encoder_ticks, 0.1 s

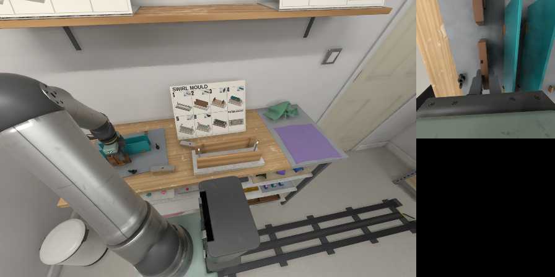R joints 48 27 -18 112 12 43 102, 258 -416 928, 0 0 -100, 10 -99 0, 11. Torso joints 516. Base. Head -100 48. Camera -81 72 1526, -12 -66 -74, -98 17 0
2591,2352,1845,3323,2180,2533,3208,11,516,0,0,2048,910,2594

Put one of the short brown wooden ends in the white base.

2589,2351,1844,3321,2180,2536,3210,0,516,0,0,2048,911,2594
